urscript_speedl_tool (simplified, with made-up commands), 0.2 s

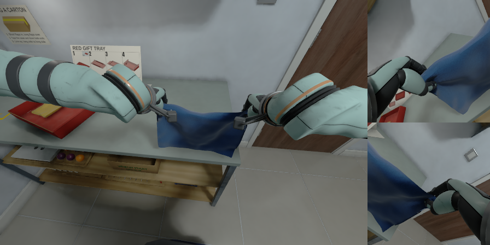R 170 285 275, 2 98 19, 13 -19 97, 0, tips 15 48 98, 19 62 109, 3 49 106. L -73 285 312, 3 98 19, -14 19 -97, 0, tips 14 -36 102, 19 -47 105, 4 -46 104. Base. Head 8 36. Camera 1312, -2 73 68, 100 3 0

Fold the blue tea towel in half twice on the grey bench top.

right: speedl(in_tool([0.013, -0.096, -0.001, 0.13, -0.02, -0.01]), a=5)
right: rq_move(255)
right: set_thumb([0.000, 0.000, 0.000])
right: set_index([0.000, 0.000, 0.000])
right: set_middle([0.000, 0.000, 0.000])
left: speedl(in_tool([-0.008, 0.094, -0.006, -0.14, 0.03, -0.04]), a=5)
left: rq_move(255)
left: set_thumb([0.000, 0.000, 0.000])
left: set_index([0.000, 0.000, 0.000])
left: set_middle([0.000, 0.000, 0.000])
set_base([0.000, 0.000, 0.00])
set_head([0.00, 0.00])
